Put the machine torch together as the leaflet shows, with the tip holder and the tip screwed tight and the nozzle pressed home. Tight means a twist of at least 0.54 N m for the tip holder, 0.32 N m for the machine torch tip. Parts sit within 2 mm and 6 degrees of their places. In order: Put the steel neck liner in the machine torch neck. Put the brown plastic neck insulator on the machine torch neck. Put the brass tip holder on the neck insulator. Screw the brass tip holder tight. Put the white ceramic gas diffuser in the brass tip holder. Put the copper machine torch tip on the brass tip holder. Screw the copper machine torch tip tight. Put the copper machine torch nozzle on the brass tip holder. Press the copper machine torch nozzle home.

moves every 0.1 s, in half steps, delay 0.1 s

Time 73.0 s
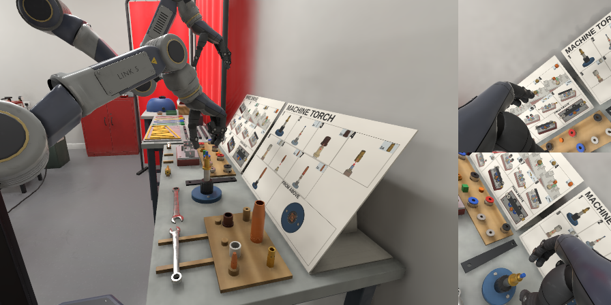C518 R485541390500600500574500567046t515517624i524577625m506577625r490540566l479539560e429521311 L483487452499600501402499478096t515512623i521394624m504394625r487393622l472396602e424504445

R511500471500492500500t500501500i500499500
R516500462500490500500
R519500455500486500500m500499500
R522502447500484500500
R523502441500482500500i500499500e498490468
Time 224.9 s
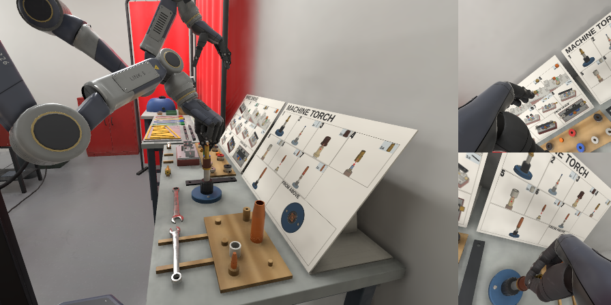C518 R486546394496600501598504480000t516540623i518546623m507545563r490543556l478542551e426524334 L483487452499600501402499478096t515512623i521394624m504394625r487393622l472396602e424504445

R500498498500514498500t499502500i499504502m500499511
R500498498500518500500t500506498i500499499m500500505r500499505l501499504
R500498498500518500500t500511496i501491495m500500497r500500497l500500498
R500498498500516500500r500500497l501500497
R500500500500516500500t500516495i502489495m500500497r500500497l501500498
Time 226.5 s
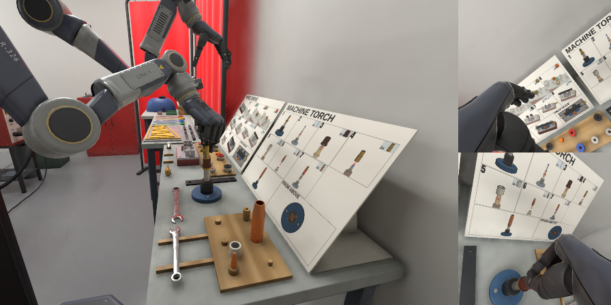C518 R487546394497600502592503462000t515539625i517549625m507544565r490541558l478541553e428522339 L483487452499600501402499478096t515512623i521394624m504394625r487393622l472396602e424504445

Ri498513502r500499506
Ri499507499r500500504l500500502
Rr500500502
hold
Rl500500502
hold
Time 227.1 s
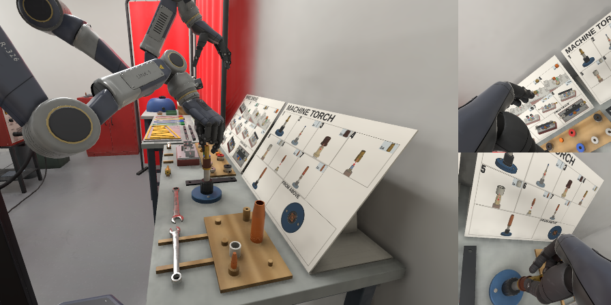C518 R487546394497600502592503462002t515534624i516559625m506544574r490540565l478539558e428522339 L483487452499600501402499478096t515512623i521394624m504394625r487393622l472396602e424504445

Rl501500501
Rl501500501
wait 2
R498500496500496500500
R499500494500488500500
R499498492500482500500
R499498492502484500500
R499500492500492500500
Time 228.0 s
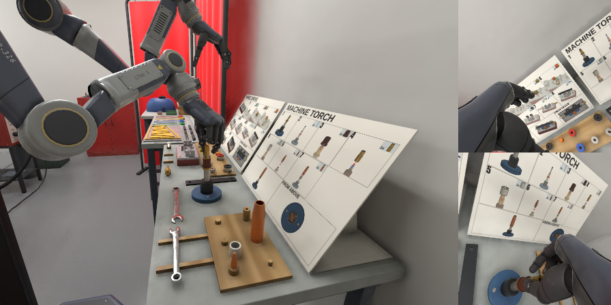C518 R487546394497600501595503469003t515534624i516559625m506544574r490540566l479539560e427523337 L483487452499600501402499478096t515512623i521394624m504394625r487393622l472396602e424504445

R499500494t499500500
R501498494t498500500
Rt497501500
R499500492
hold
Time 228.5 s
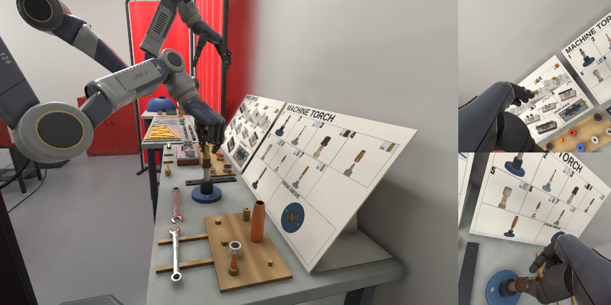C518 R487546393497600501596503473004t517532625i516559625m506544574r490540566l479539560e427524335 L483487452499600501403499478096t515512623i521394624m504394625r487393622l472396602e424504445

Rt496503499
hold
Rt495503499
hold
Rt497502499i500497500
hold
R500498496t498502500i500497501
Rt498501500i501497501
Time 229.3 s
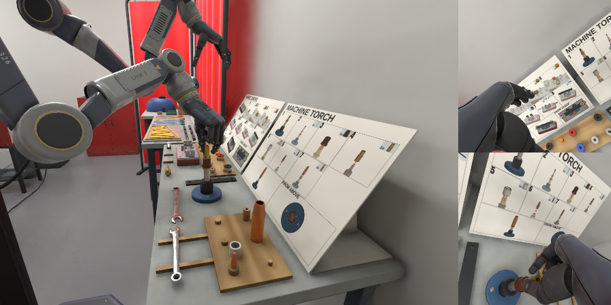C518 R487546393497600501596503473003t517532625i516557625m506544574r490540566l479539560e426524335 L483487452499600501402499478096t515512623i521394624m504394625r487393622l472396602e424504445

Ri501495500
R498500496t498505499
Rt498513496i501491496m500500499r500500499l500500499
Rt500522492i503483491m501500497r500500497l500500497
Rt501529487i505476486
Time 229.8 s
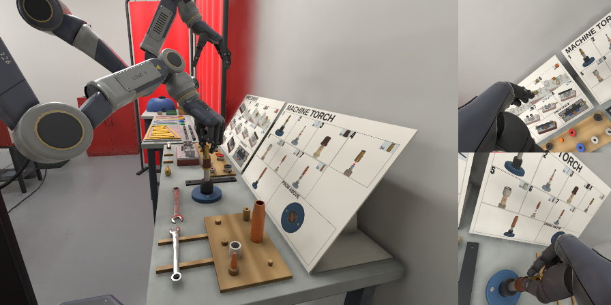C518 R487546393497600501596503473000t518534625i517551625m506544573r490540565l479539559e426524335 L483487452499600501402499478096t515512623i521394624m504394625r487393622l472396602e424504445

R500498496i504480488m500500497r500500497l501500497
Ri503485492m500500497r500500497l501501498
Rm500500497l501501498
R500498496t496503501i499507504m500500505r500500504l500499504
hold
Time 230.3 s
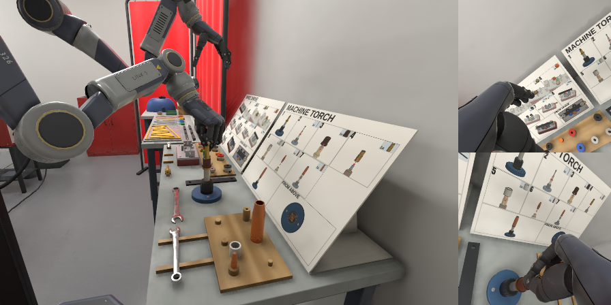C518 R487546394497600501596503473000t520539623i518544622m506544569r490540561l479540555e427524336 L483487452499600501402499478096t515512623i521394624m504394625r487393622l472396602e424504445

Rt496504501i499505503
R498500496t497509497i500496499m500500501
Rt498520492i503483493m500500497r500501498l500501498
R498500496t500530486i505473486r500500497l501500497
Ri506473486m500500497r500500497l501500497
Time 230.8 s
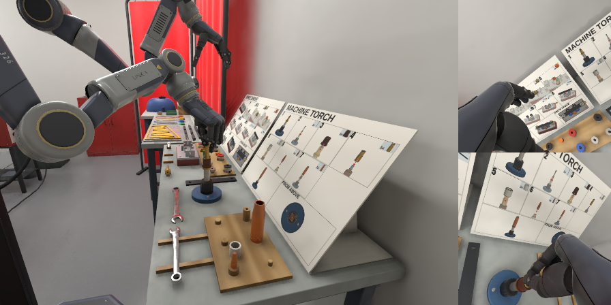C518 R487546394497600501596503473000t519540625i517550625m506544573r490541565l479539558e427524336 L483487452499600501402499478096t515512623i521394624m504394625r487393622l472396602e424504445

Rt500529486m500500497r500500497l501501497
R498498498m500500497r500500497l501500498
Rm500500497r500500497l500500498
Rt499528487i505474486m500500497r500500497l500500498
Rm500500497l500500498
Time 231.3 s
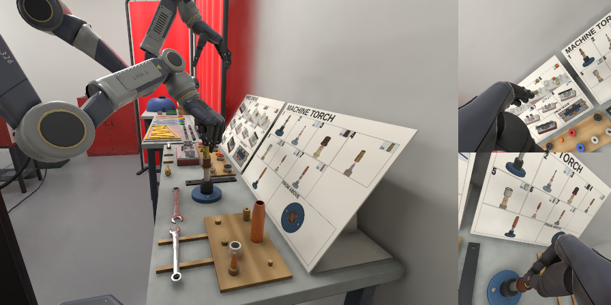C518 R487546394497600501596503473000t519541624i517550625m506544568r490540560l479539554e427523336 L483487452499600501402499478096t515512623i521394624m504394625r487393622l472396602e424504445

Rt499527487m500500497r500500498
Rt499522490i504480490m500500499r499500500
R498498500t497511496i501491496m500500505r500500502l500500502
Rt496493499i499510500m500501507r500501505l500499505
R500500502t496481500i498523501m500500506r500500505
Rt497480500i499520500m500500505l500500502
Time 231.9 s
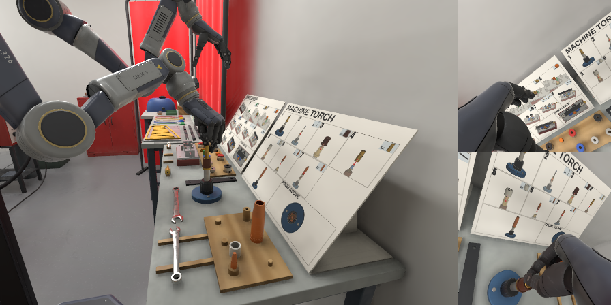C518 R487546394497600501596503473000t518541624i517552625m506544570r490540561l479539555e427523336 L483487452499600501402499478096t515512623i521394624m504394625r487393622l472396602e424504445

Rt498485500i499513500m500500502r500500502l500500502
Rm500500501r500500502
Rt500498500r500500502
R498498498i500501500l500500501
R498498498502498500500
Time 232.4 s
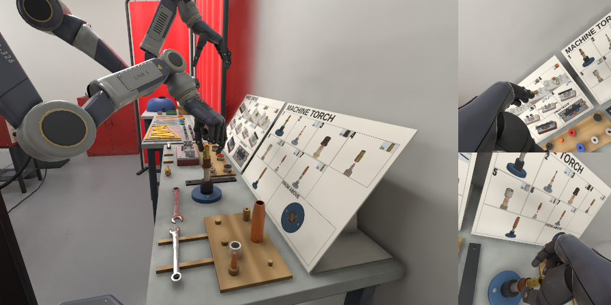C518 R488546394497600501596503473022t515521624i515572625m506544574r490540565l478539559e427523336 L483487452499600501402499478096t515512623i521394624m504394625r487393622l472396602e424504445

Rt500499500i500502500
R498498498500494500500
R498498498500492500500t500498500i500502500
R498498498500490498500
R498496496500486498500t500498500i500502500
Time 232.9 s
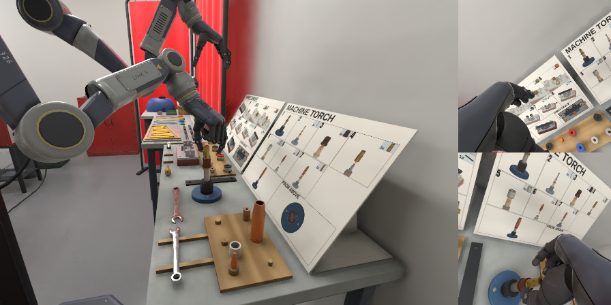C518 R487546394496600501597504476025t515520624i515574625m506544574r490540566l478539559e427524336 L483487452499600501402499478096t515512623i521394624m504394625r487393622l472396602e424504445

R498494496500484500500
R498496498500482500500t500498500i500502500
R498498496500480500500
R498496496502478500500t500498500i500502500
R498494498502476500500i500501500
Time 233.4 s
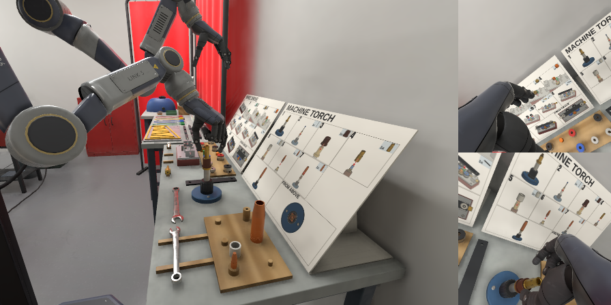C518 R487545394497600500599503490028t515517624i515577625m506544574r490540566l478539559e425525333 L483487452499600501402499478096t515512623i521394624m504394625r487393622l472396602e424504445

R496496498500474500500t500498500i500502500
R496496497500472498500i500501500
R496494497502472498500t500498500i500502500
R496494497502470500500
R496496497500470500500t500498500i500502500
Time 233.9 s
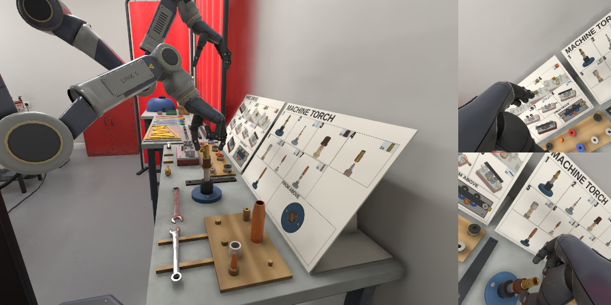C518 R487544394498600500598502517032t515515624i515579625m506544574r490540566l478539559e423527329 L483487452499600501402499478096t515512623i521394624m504394625r487393622l472396602e424504445

R498496496500470500500
R498494496502468500500t501498500i500502500
R498494496502466500500i500501500
R496494498500466500500t500498500i500502500
R496494498500468498500i500501500
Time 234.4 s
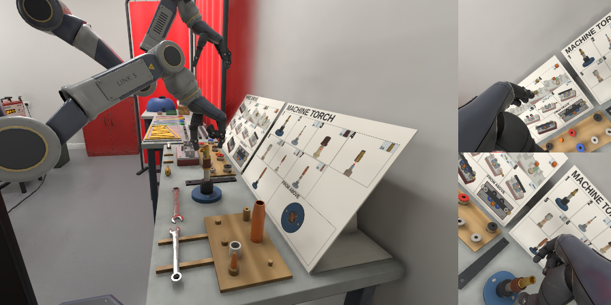C518 R486543393497600500589502546035t515512624i515581625m506544574r490540566l478539559e421527325 L483487452499600501402499478096t515512623i521394624m504394625r487393622l472396602e424504445

R498494496502468498500t500498500i500502500
R498496496502468500500
R498494496500468500500t500498500i500502500e516492486
R496494498500468500500
R496494497500468500500t500498500i500502500
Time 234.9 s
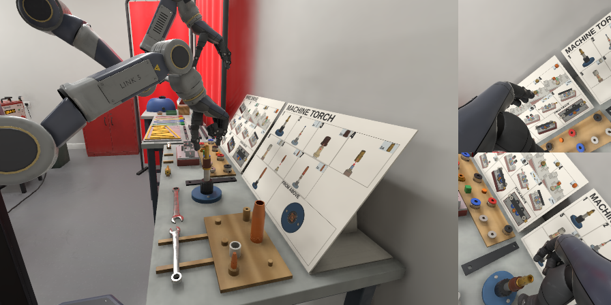C518 R486542393498600500572501569038t515510624i515583625m506544574r490540566l478539559e423526322 L483487452499600501402499478096t515512623i521394624m504394625r487393622l472396602e424504445

R498494496500470500500i500501500
R498496496502472500500t500498500i500502500
R498496498502472500500i500501500
R498494496500472500500t500498500i500502500
R496494497500474500500t500499500i500501500
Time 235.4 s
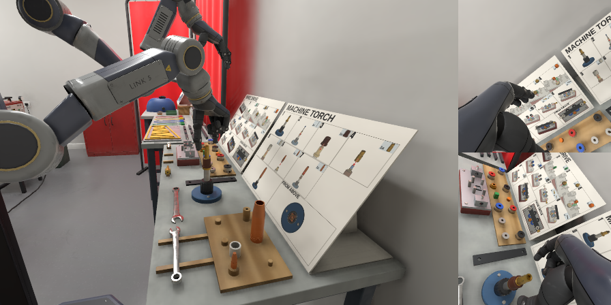C518 R485541392499600500549501587042t515508624i515586625m506544574r490540566l478539559e427524320 L483487452499600501402499478096t515512623i521394624m504394625r487393622l472396602e424504445

R496496497500478500500t500498500i500502500
R498496498500480500500t500499500i500501500
R498496498500480500500t500498500i500502500
R496498498500482500500
R496498498502484500500t500498500i500502500
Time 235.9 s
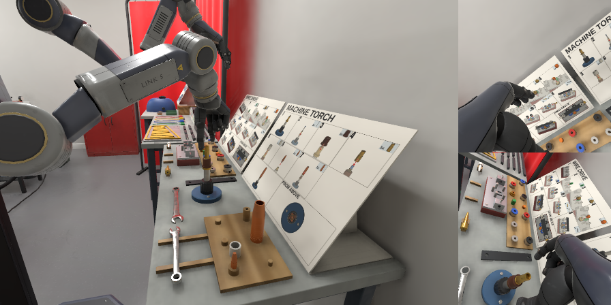C518 R485540392499600499526501597045t515506624i515588625m506544574r490540566l478539559e431522319 L483487452499600501402499478096t515512623i521394624m504394625r487393622l472396602e424504445

R498498498502488500500
R498498498500490500500t500498500i500502500
R498498498500492500500i500501500
R498498498500496500500
R498498498
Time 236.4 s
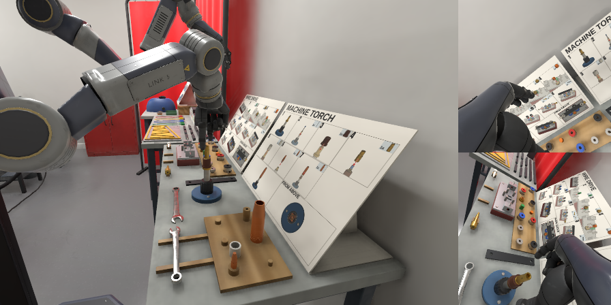C518 R485539391499600500515500599049t515503624i515590625m506544574r490540566l478539559e432521319 L483487452499600501402499478096t515512623i521394624m504394625r487393622l472396602e424504445

hold
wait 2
Rt500499500i501502500m500500503
Rt500495500i503506500m499503518
Rt500489500i506509500m498519539
Rt500487499i506511499m499551545
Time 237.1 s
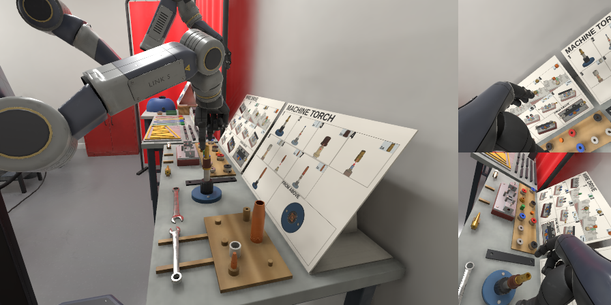C518 R485539391499600500515500599052t515501624i516593626m506543580r490540566l478539559e433521319 L483487452499600501402499478096t515512623i521394624m504394625r487393622l472396602e424504445

Rt500491498i505508499m501553531
Ri503505499m502538510
Rm501519500
Rt500499500i501501500
hold
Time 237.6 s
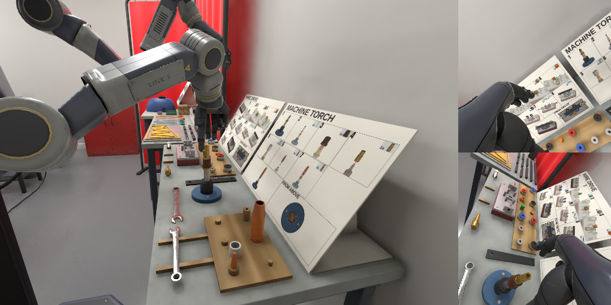C518 R485539391499600500515500599096t515488623i523605624m506604625r490540566l478539559e432521319 L483487452499600501402499478096t515512623i521394624m504394625r487393622l472396602e424504445

hold
Rt500503501i500497501m500498500
hold
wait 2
Rt500502500i500498500m500498500
R498500500t500505502i500497501m500497501
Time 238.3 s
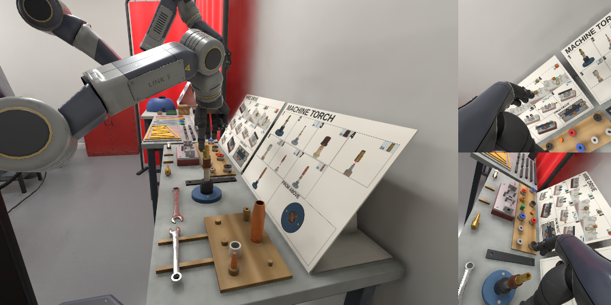C518 R485539391499600500515500599096t515490624i524603625m506604625r490540566l478539559e432521319 L483487452499600501402499478096t515512623i521394624m504394625r487393622l472396602e424504445

R498502500t500501500i500499500m500499500
R496504498t500503501i500498500m500499500
R496504498t500517502i500492501m500492500r500500498l501501498
R498504498t500504500i500497500m500496500r500500501l501500500
R498504498i500497500m500496500r500500501
